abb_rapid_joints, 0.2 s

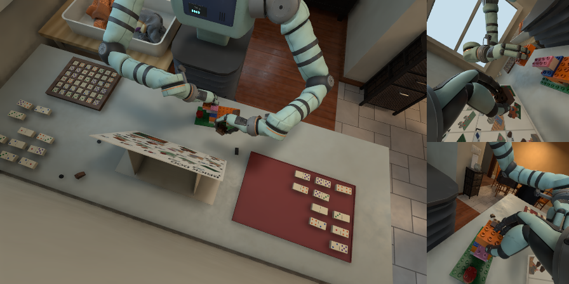R joints 58 23 -57 101 111 -82 9, 315 80 891, -37 2 -93, -8 99 6, 26, tips 13 19 104, 19 57 105, 2 58 105. L joints 26 52 -19 105 132 -79 -52, 427 170 913, 14 -43 -89, 12 90 -42, 27, tips 12 -19 104, 17 -57 105, 3 -58 105. Torso joints 249. Base. Camera 777 199 1597, -39 -6 -92, -30 95 6
T_ROB_R: MoveAbsJ [57.7,23.5,-57.1,101.2,110.5,-81.6,9.4], vmax, fine, tool0;
T_ROB_R: g_MoveTo 25.8;
T_ROB_R: Set_thumb [13.1,19.1,104.3];
T_ROB_R: Set_index [19.0,57.4,105.4];
T_ROB_R: Set_middle [2.5,57.5,105.3];
T_ROB_L: MoveAbsJ [26.0,51.9,-18.9,105.2,131.6,-78.6,-51.6], vmax, fine, tool0;
T_ROB_L: g_MoveTo 26.5;
T_ROB_L: Set_thumb [12.0,-18.8,104.1];
T_ROB_L: Set_index [17.1,-57.5,105.2];
T_ROB_L: Set_middle [3.3,-58.3,104.9];
Set_torso [249.4];
Set_base [0.0,0.0,0.0];

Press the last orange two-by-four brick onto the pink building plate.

T_ROB_R: MoveAbsJ [58.8,18.1,-59.4,95.8,110.3,-82.1,6.0], vmax, fine, tool0;
T_ROB_R: g_MoveTo 11.3;
T_ROB_R: Set_thumb [14.8,38.6,99.4];
T_ROB_R: Set_index [18.1,45.3,102.1];
T_ROB_R: Set_middle [3.2,50.8,103.1];
T_ROB_L: MoveAbsJ [26.0,51.8,-18.9,105.2,131.5,-78.6,-51.5], vmax, fine, tool0;
T_ROB_L: g_MoveTo 11.5;
T_ROB_L: Set_thumb [14.7,-34.8,100.1];
T_ROB_L: Set_index [17.3,-45.9,102.2];
T_ROB_L: Set_middle [3.5,-52.5,102.9];
